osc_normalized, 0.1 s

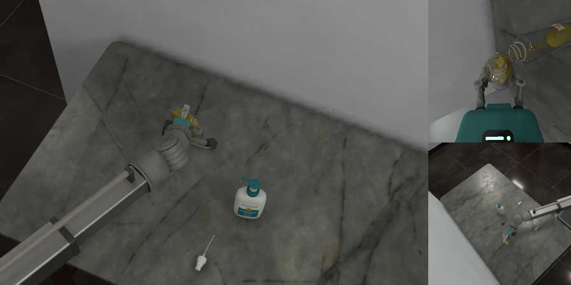R 1019 -301 89, 87 20 -44, -45 0 -89, 35. Camera 210 -633 1379, 50 15 -85, 38 -92 7

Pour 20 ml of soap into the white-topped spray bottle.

[0.000, 0.000, 0.000, 0.000, 0.000, 0.000, 0.28]
